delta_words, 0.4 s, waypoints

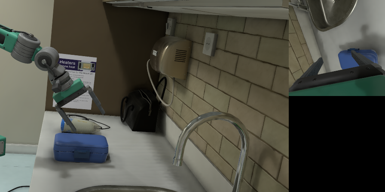R -153 391 1244, 60 79 13, -77 61 -16, 110. Camera 575, 3 22 98, 99 -14 0

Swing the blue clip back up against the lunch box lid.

R left 2 up 20 away 6 tipnear 1 tipleft 4
